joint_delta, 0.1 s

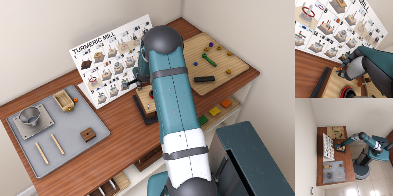R joints 94 53 99 -9 -1, 28 -610 98, -1 -1 -100, -7 -100 1, 3, tips 15 34 124, 16 59 125, 7 45 62. Torso joints 861. Base. Camera 205 178 1029, -16 -60 -78, -96 28 -1

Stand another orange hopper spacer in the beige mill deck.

R500508497495500497t501509497i501492497m500500500 B500500500
